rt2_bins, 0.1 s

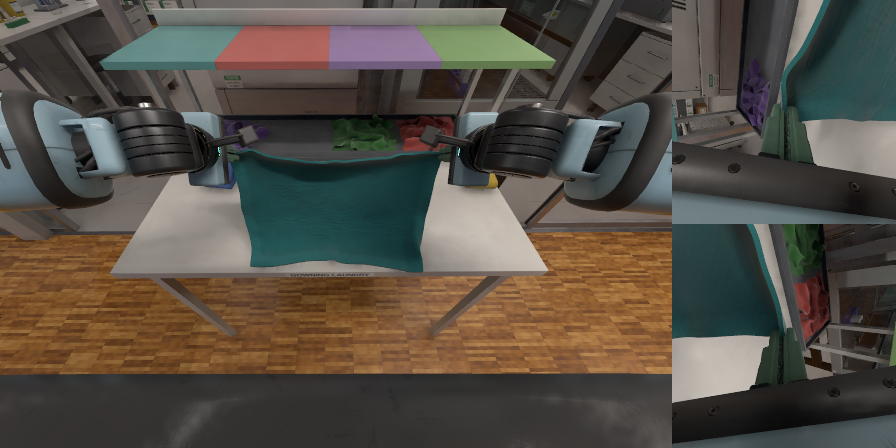R 594 -225 1038, 79 -1 -62, 62 0 79, 2. L 595 213 1037, 79 0 -62, -62 1 -79, 3. Base. Head 0 52. Camera 176 0 1335, 62 0 -78, 0 -100 0

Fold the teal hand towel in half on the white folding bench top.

0 138 128 136 128 130 128 253 138 128 136 128 131 128 254 128 128 128 128 128
